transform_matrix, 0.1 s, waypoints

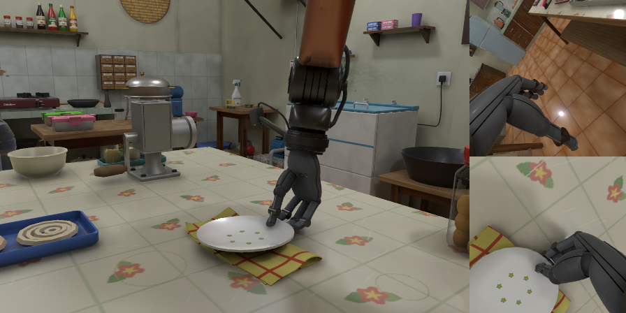R 84 -562 17, 72 5 -69, -69 -3 -72, 0, tips 13 34 103, 19 44 105, 5 44 104, -11 43 102. L 614 -6 152, 0 0 -100, -100 0 0, 81, tips 13 10 103, 18 -89 104, 3 -89 105, -11 -90 102. Camera 437 -160 232, -56 -80 -21, -82 57 1
right matrix: 0.055 -0.690 0.722 0.084 -0.998 -0.032 0.046 -0.562 -0.008 -0.723 -0.691 0.017; gripper: 0.000; thumb: 0.013 0.034 0.103; index: 0.019 0.044 0.105; middle: 0.005 0.044 0.104; ring: -0.011 0.043 0.102
left matrix: 0.000 -1.000 -0.001 0.614 -1.000 0.000 0.000 -0.006 0.000 0.001 -1.000 0.152; gripper: 0.081; thumb: 0.013 0.010 0.103; index: 0.018 -0.089 0.104; middle: 0.003 -0.089 0.105; ring: -0.011 -0.090 0.102

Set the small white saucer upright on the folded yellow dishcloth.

right matrix: 0.055 -0.691 0.720 0.085 -0.998 -0.031 0.047 -0.562 -0.010 -0.722 -0.692 0.018; gripper: 0.002; thumb: 0.014 0.030 0.104; index: 0.019 0.047 0.105; middle: 0.005 0.047 0.105; ring: -0.010 0.047 0.103
left matrix: 0.000 -1.000 0.000 0.614 -1.000 0.000 0.000 -0.006 0.000 0.000 -1.000 0.152
